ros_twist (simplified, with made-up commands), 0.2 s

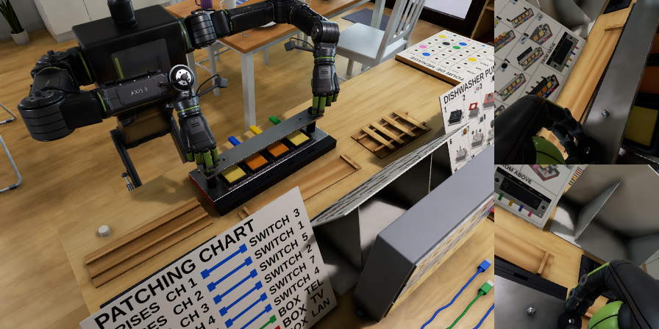R 454 24 129, 0 1 -100, 99 -15 0, 13, tips 11 33 123, 24 59 125, 6 63 125, -10 40 62, -22 39 56. L 432 409 120, 1 0 -100, -82 58 -1, 0, tips 7 -44 119, 23 -63 125, 6 -55 122, -10 -41 56, -22 -42 51. Base. Camera 1068 -205 767, -61 34 -71, 53 85 -5

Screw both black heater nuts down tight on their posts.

right_twist: {linear: {x: -0.005, y: -0.005, z: 0.004}, angular: {x: 0.00, y: 0.00, z: 0.00}}
right_gripper: {position: 0.000}
right_thumb: {thumb_x: 0.007, thumb_y: 0.062, thumb_z: -0.018}
right_index: {index_x: -0.006, index_y: -0.039, index_z: -0.008}
right_middle: {middle_x: -0.002, middle_y: -0.027, middle_z: -0.010}
right_ring: {ring_x: 0.001, ring_y: 0.002, ring_z: -0.021}
right_little: {little_x: 0.002, little_y: 0.004, little_z: -0.017}
left_twist: {linear: {x: -0.005, y: -0.006, z: 0.003}, angular: {x: -0.01, y: -0.02, z: -0.01}}
left_gripper: {position: 0.000}
left_thumb: {thumb_x: 0.009, thumb_y: -0.004, thumb_z: 0.003}
left_index: {index_x: 0.001, index_y: -0.009, index_z: 0.007}
left_middle: {middle_x: 0.001, middle_y: 0.010, middle_z: -0.006}
left_ring: {ring_x: 0.001, ring_y: -0.005, ring_z: 0.000}
left_little: {little_x: 0.000, little_y: 0.000, little_z: 0.000}
cmd_vel: {linear: {x: 0.000, y: 0.000}, angular: {z: 0.00}}
